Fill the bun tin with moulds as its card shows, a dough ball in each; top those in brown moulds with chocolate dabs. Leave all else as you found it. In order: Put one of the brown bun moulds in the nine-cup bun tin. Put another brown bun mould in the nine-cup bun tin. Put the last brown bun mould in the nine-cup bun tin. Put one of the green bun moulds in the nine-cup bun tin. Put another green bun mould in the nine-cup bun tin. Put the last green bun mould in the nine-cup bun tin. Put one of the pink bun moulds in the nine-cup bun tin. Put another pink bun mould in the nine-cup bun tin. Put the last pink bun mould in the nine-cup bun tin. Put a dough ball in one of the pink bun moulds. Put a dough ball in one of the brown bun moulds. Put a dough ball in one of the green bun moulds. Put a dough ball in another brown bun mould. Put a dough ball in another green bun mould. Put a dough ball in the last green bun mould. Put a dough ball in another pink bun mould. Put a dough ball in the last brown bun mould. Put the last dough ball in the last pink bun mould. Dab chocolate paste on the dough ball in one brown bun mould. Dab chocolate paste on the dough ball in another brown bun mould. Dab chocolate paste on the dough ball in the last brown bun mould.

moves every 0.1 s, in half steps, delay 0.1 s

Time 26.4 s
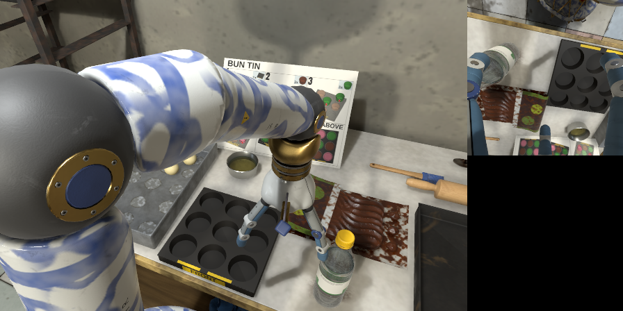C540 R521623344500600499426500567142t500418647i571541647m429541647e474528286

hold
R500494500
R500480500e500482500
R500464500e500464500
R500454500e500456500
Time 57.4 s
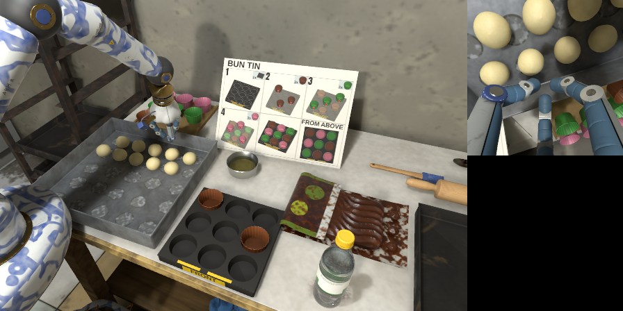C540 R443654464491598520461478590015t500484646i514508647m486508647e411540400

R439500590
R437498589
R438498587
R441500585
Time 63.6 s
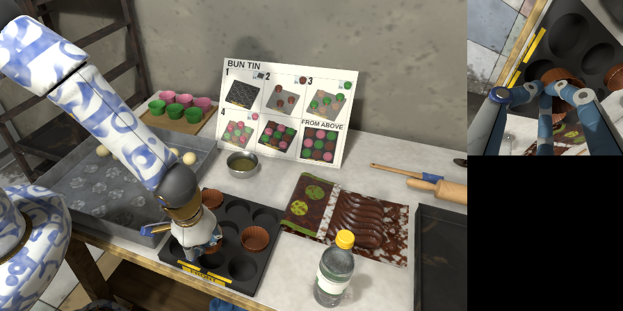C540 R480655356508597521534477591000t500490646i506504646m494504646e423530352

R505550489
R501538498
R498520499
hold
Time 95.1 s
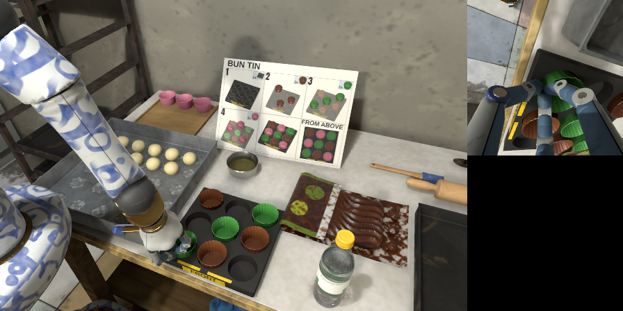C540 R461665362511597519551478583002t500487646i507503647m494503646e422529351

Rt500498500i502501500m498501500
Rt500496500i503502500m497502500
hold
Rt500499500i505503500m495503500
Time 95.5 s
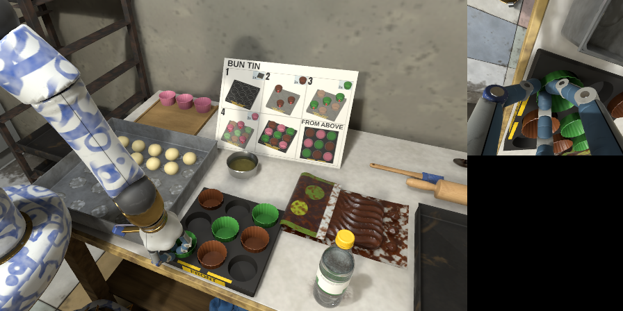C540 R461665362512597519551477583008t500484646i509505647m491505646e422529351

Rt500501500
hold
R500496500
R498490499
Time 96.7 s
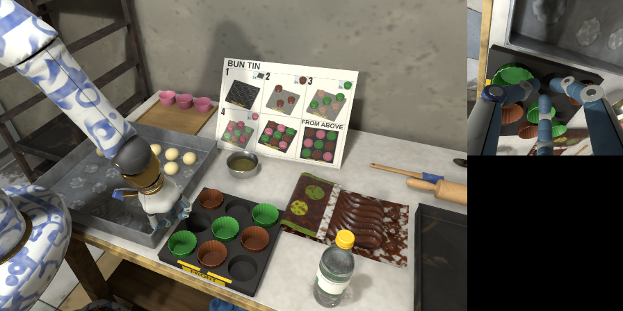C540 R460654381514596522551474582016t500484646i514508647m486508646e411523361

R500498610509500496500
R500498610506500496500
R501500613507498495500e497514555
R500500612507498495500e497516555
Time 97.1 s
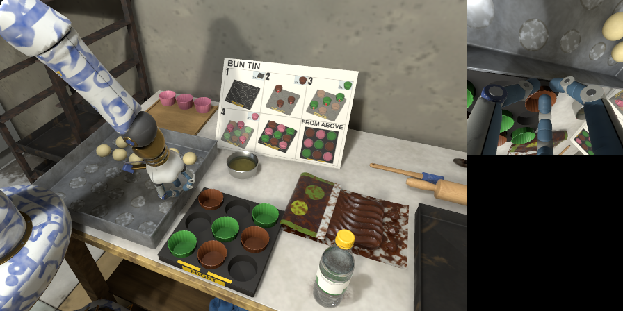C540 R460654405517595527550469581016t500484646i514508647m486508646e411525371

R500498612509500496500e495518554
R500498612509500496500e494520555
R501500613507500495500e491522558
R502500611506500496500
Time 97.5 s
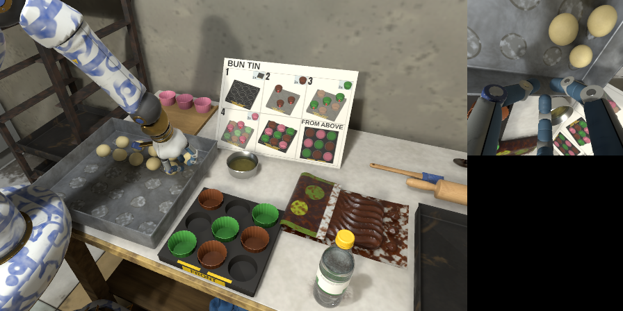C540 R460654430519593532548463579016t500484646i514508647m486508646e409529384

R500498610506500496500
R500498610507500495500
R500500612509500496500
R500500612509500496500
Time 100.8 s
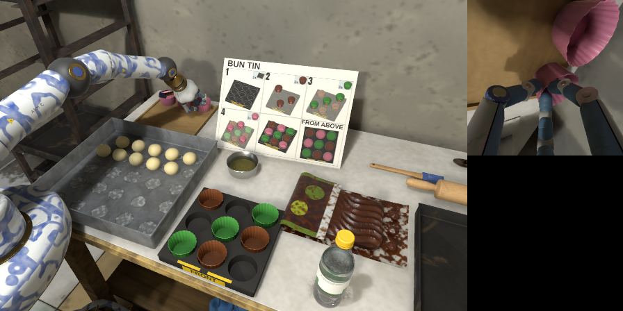C540 R462664524530583547543444571009t500485647i509506647m490507647e399587431

Ri495497500m504497500
Rm505497500
Rt500504499i496497497m504498498
Rt500508497i491495494m508495495
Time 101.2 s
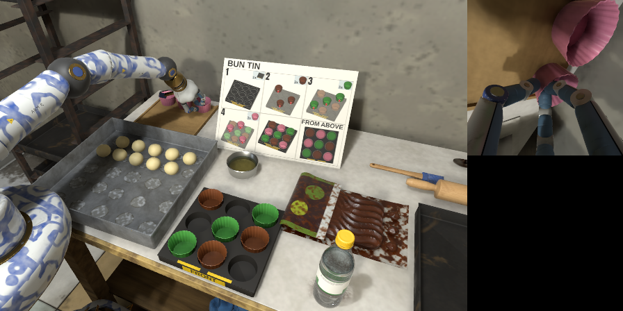C540 R462664524530583547543444571005t500484647i506503648m493504648e399587431

R500496500t500509496i490495493m509495493
R499476497m509495495
R500454491e487462500
R498438468499502502500
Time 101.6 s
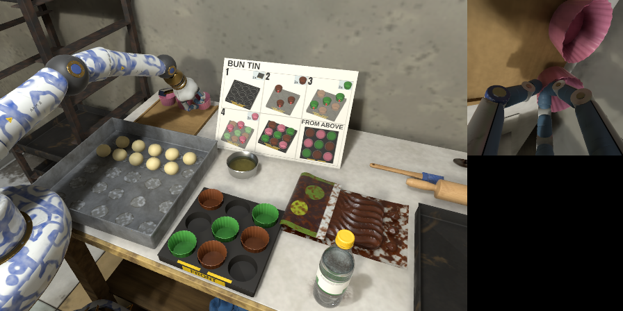C540 R462661524530583548543444571001t500487646i505502646m494503646e398585431

R494438441496506503500
R491458415494510504500
R489484398493514505500
R489498394491514504500
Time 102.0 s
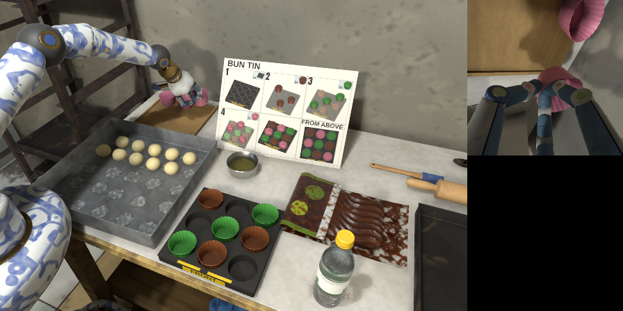C540 R460650510530584545548446569001t500487646i505502646m494503646e393566428

R490500392490514506500
R492500393492514507500
R494500392492514507500e487448469
R497500391490516506500e489454468
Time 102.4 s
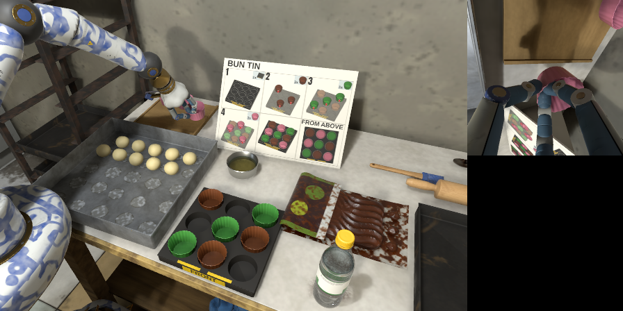C540 R458650486531587537557451566001t500487646i505502646m494503646e390550420

R503500392490516506500e499458466
R510500391492514507500e509464464
R517500392492514507500
R523500393492514507500
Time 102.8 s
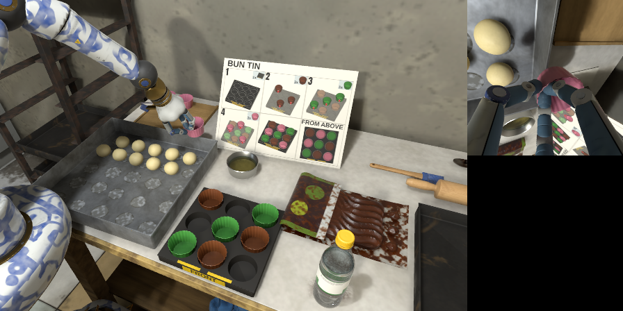C540 R459650462531590530566457562001t500487646i505502646m494503646e390539411

R528500395494514508500
R534502396494514508500
R541502397492516507500
R545500402492514507500
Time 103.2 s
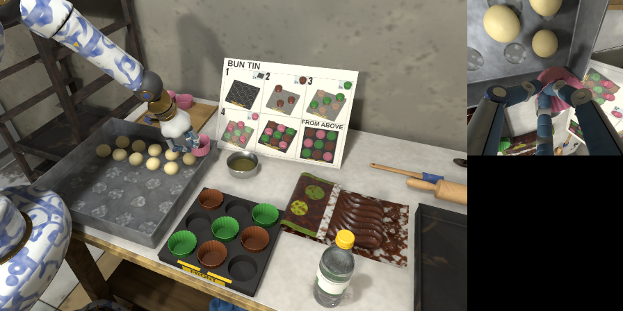C540 R466651439529593523574463556001t500487646i505502646m494503646e396534402

R551498405495514506500
R554500406496514507500
R555500409495514509500e536510487
R557500410494514508500e536514491
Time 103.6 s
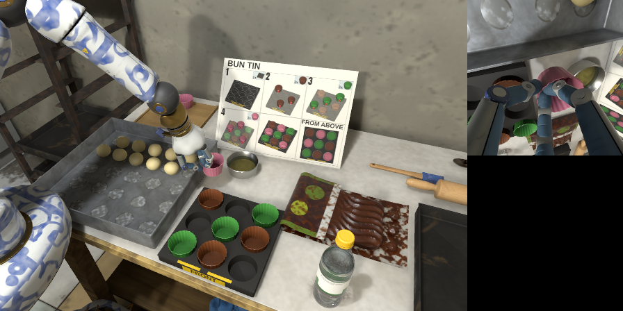C540 R477651419526595516582470549001t500487646i505502646m494503646e404533396

R557502410495514506500e543514486
R556514412495514506500e550522485
R548530423496514507500e553530489
R532544449e548534493
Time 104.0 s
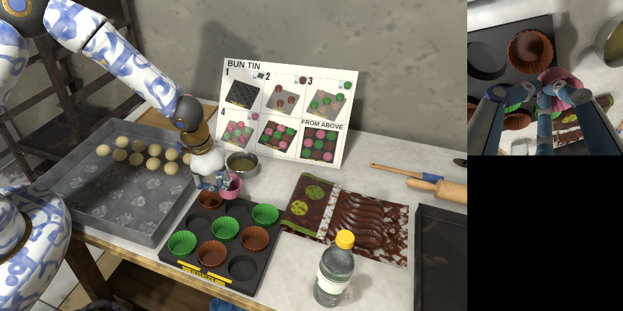C540 R489653399521597510588476541001t500487646i505502646m494503646e413536393

R515552474
R505548489498502499500
R502538496
R500520500
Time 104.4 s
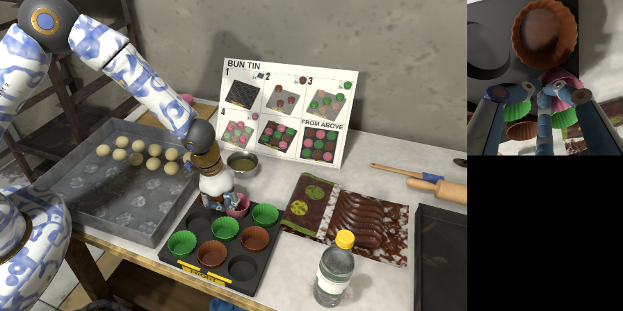C540 R492663394520598509589478539001t500487646i505502646m494503646e422543393

hold
hold
hold
Ri491496495m508496495
Rt500504499i495498497m504498497
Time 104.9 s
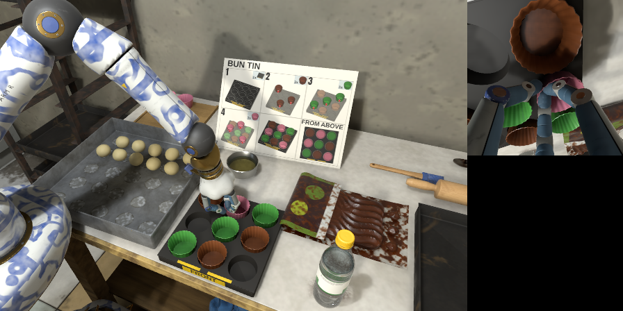C540 R492665394521597509589478539001t500487646i505502646m494503646e423544393

Rt500500499i503503499m498502499
Rt500497500i508506500m493505500
Rt500497500
Rt500497501i506504501m494503501
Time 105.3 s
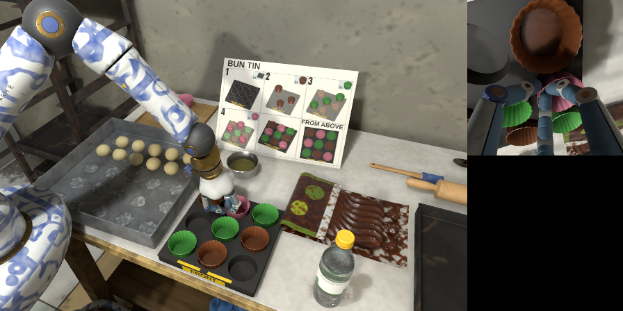C540 R492665394521597509589478539008t500485646i509506646m490506646e423544393

Rt500499501
R500496500
R498490499i501500500
R494472499
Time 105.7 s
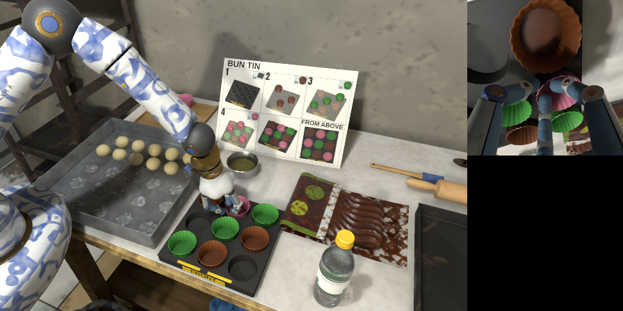C540 R492664394521597509589478539016t500484647i513508647m486508647e423544393

R488456505500498500500
R479450532501492498500
R468458562503486495500
R466476586503484495500
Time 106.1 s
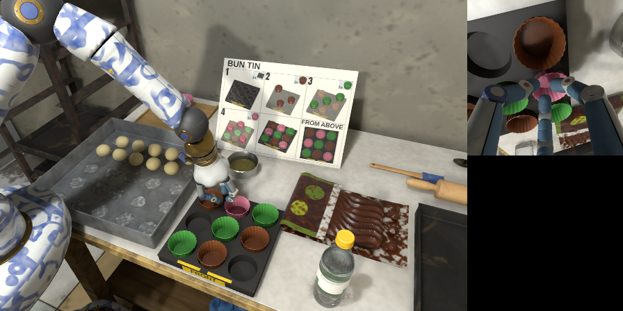C540 R489655398522597510587476542016t500484647i514508647m486508647e417539392

R465492596503484495500
R466500604504484496500
R464500603504484496500
R465500601504484496500
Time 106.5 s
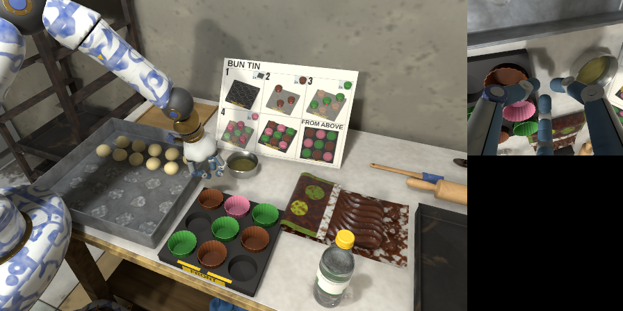C540 R481653420524596516581471552016t500484647i514508647m486508647e409537397

R465500601505482494500
R465502601505482494500e471512535
R465500601504484496500e470516537
R464500603504484496500e472518533
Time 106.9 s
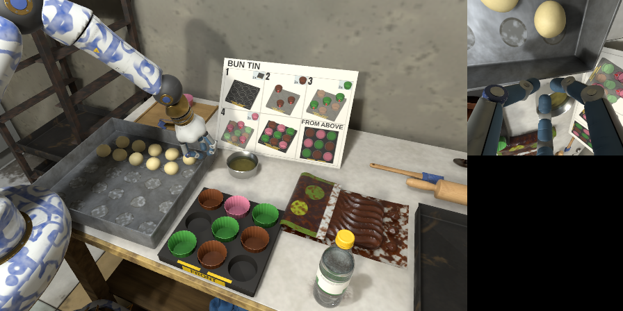C540 R473654442525594522572467561016t500484647i514508647m486508647e403539405

R465500601505484494500
R465500601507482495500
R465500601507482495500
R465500601507484495500
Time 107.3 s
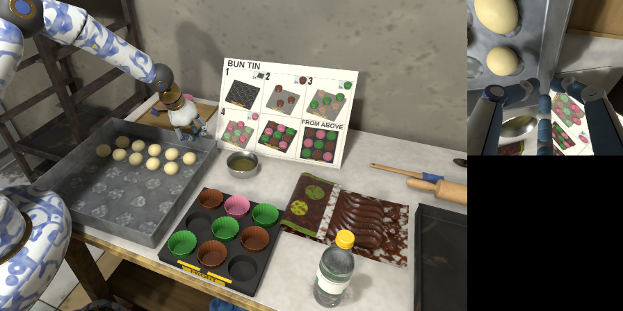C540 R465654465526592528562462568016t500484647i514508647m486508647e397543412

R465500601506484496500
R466500599506482496500
R465500601507482495500
R465500601507484495500
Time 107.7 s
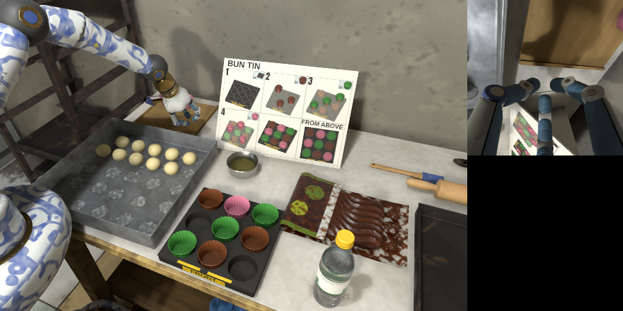C540 R458654487524590535552457574016t500484647i514508647m486508647e393550419

R466500602506484496500
R466500602508482497500
R467500600508482497500
R466500597508484497500
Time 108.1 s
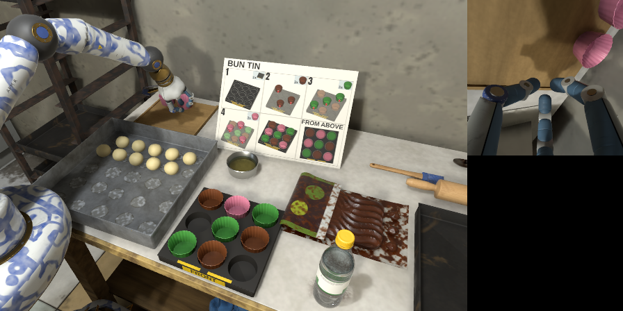C540 R450654510522588541542453578016t500484647i514508647m486508647e391561426

R469500592508484497500
R476500573506488496500
R485498553505490498500
R493498528
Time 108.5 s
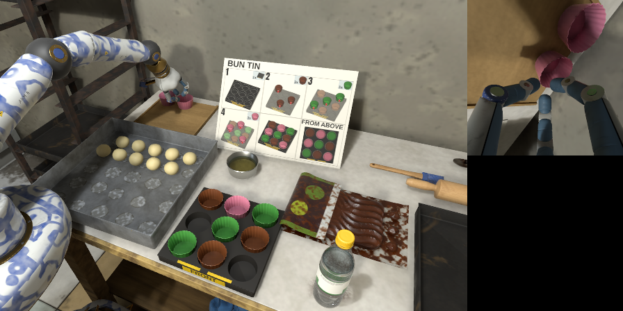C540 R444654528519586546533450580016t500484647i514508647m486508647e391575431

hold
R500500500
R500500500
R502504501
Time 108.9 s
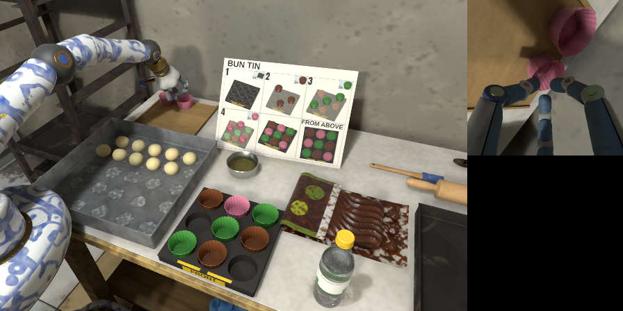C540 R443654530518586548531449580016t500484647i514508647m486508647e392579432

R505526503
R506546505
R505546507
R504534506
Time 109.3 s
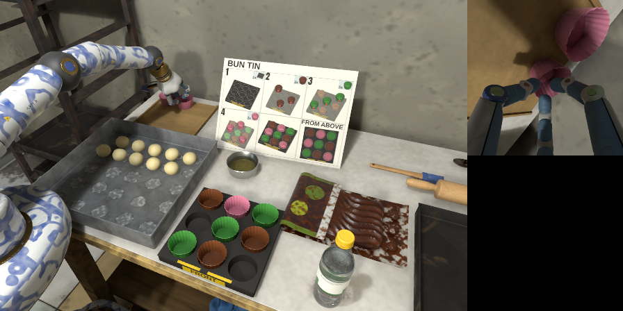C540 R444661531518586548531449580016t500484647i514508647m486508647e394584432

R501518503
hold
R500500500
hold
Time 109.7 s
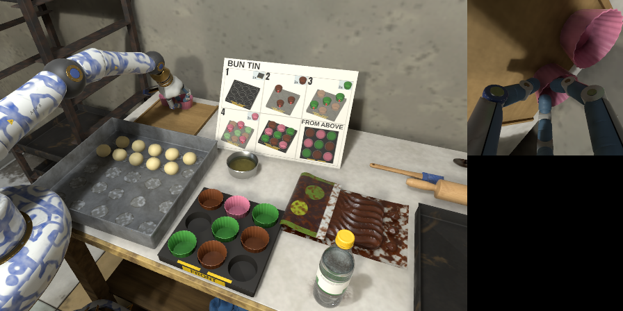C540 R444664531518586548531449580016t500484647i514508646m486508647e395588432

Rt500504499i498499500m502499500
R500500500t500506499i496497500m504497500
Rt500501500
Ri496497500m505497500
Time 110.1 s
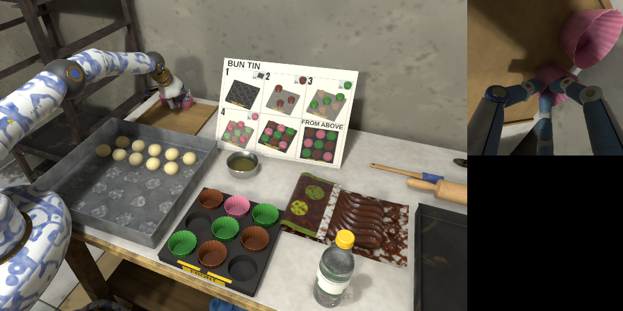C540 R444664531518586548531449580011t500486647i512507647m488507647e395588432

R500500500i496497500m505497500
Ri496497500m505497500
Ri495497500m505497500
Rt500503499i498499499m502498499
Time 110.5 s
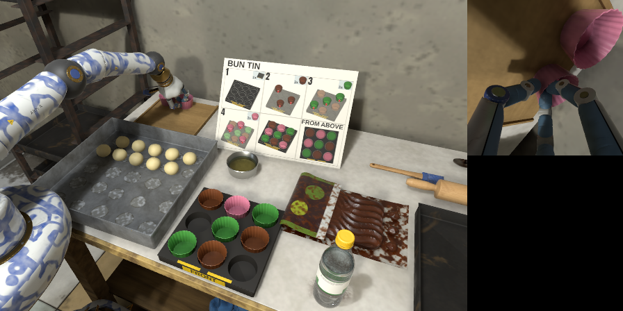C540 R444664531518586548531449580005t500485647i508505647m493504647e395589432

Rt500506498i494497496m506496496
Rt500508496i492495494m509495493
R500496500
R501474498t500508497i492495495m509495495
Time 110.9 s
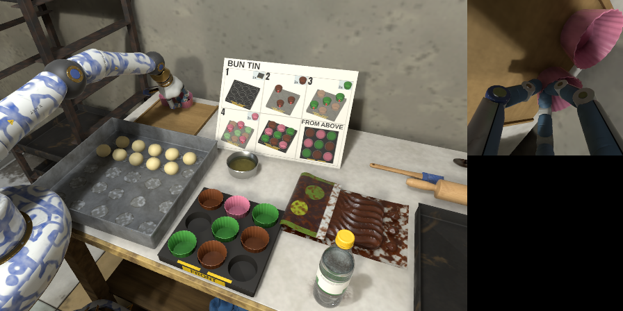C540 R444664531518586548531449580002t500487646i506503646m494503646e395589432

R502450492
R508440466500496500500e482420491
R515440436497492501500e486394479
R520460412495490502500e503392463
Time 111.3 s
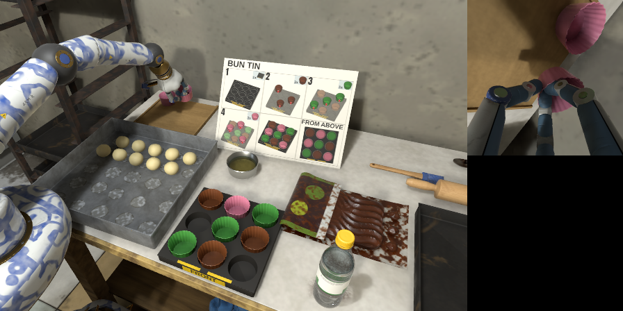C540 R445654527518586549529448580001t500487647i506503646m495503647e393578431

R523486397493486501500e520408456
R523498393492484503500
R522498390492484503500
R522500390490482502500
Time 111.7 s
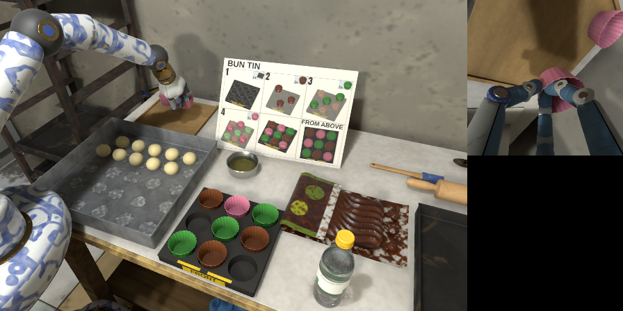C540 R450651505512588547521452585001t500487647i506503646m495503647e397557422

R522500390490482502500
R524500391492484503500
R525500389492484503500
R524502391492484503500
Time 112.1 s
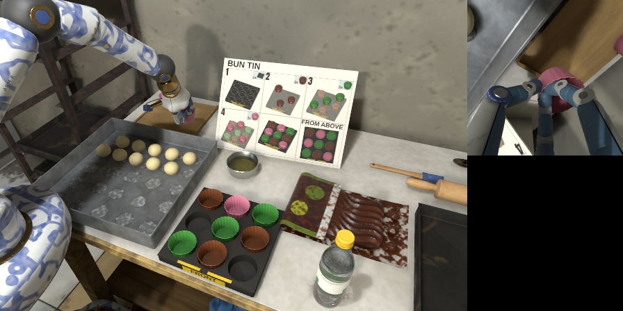C540 R454650481506590544511456589001t500487647i506503646m495503647e405545409

R524502391490482502500
R526500392490482502500e521476454
R524500391493484501500e518478455
R524500391493484501500
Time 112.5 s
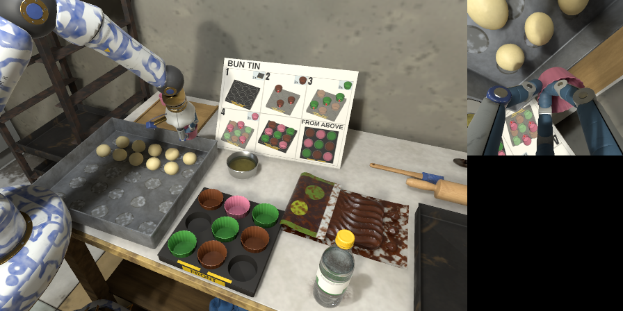C540 R459650457500592539500461592001t500487647i506503646m495503647e411538398

R524500391491484500500
R524502391491484500500
R524500391491482500500
R526500392491482500500
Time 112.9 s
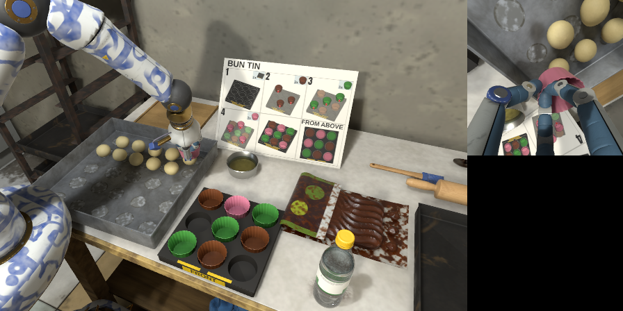C540 R464651433496594534488466593001t500487647i506503646m495503647e415534387

R524500391493484501500
R523500393493484501500
R523500393492484498500
R523500393492484498500
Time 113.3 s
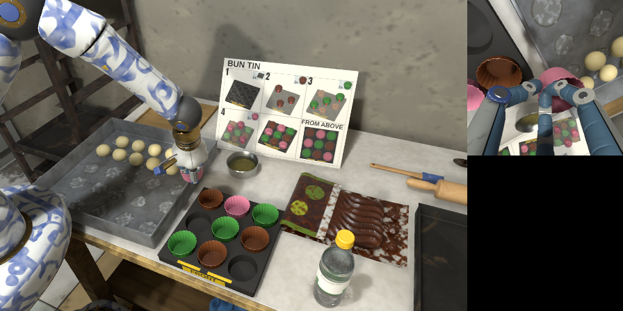C540 R469651410493595529476470592001t500487647i506503646m495503647e419532378

R523502393492484498500
R523512397492484498500e520508474
R520526407494486499500e527516478
R514544433494490499500
